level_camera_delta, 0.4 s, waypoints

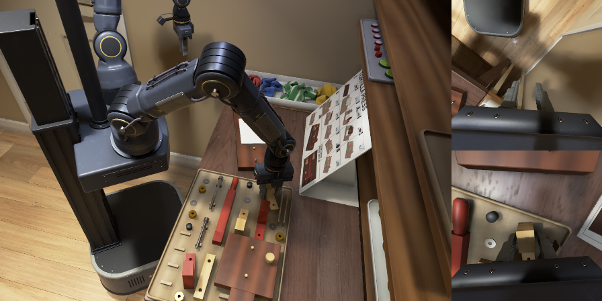R 170 818 649, 0 100 0, 98 0 17, 40. L -158 664 1284, 0 100 -1, -39 1 92, 30. Base. Camera 1601, 2 70 71, 100 -3 0

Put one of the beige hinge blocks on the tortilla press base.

R500502500501500501460 L500500500501500500500 B500500500
